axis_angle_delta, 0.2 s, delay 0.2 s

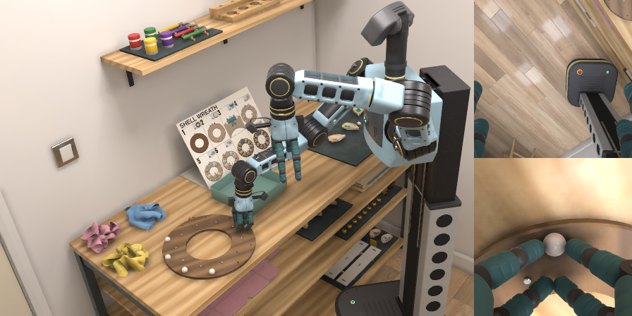R 577 -24 36, 14 3 -99, -18 98 0, 16, tips 18 -15 131, 19 18 131, -19 8 131, -19 -7 131. L 453 358 524, 0 0 -100, 0 -100 0, 112, tips 19 66 131, 19 -66 131, -19 -66 131, -19 66 131. Base. Camera 599 1471 1242, -2 -85 -53, -99 9 -10

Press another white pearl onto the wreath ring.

right position: -1.9 -4.1 5.8; rotation: -0.02 0.00 -1.00 3.8; gripper: 3.0; thumb: 0.0 -0.8 0.0; index: 0.0 0.5 0.0; middle: 0.0 1.5 0.0; ring: 0.0 -1.6 0.0
left position: -0.1 0.0 0.0; rotation: 0.50 -0.87 0.02 0.1
base: 0.0 0.0 0.0
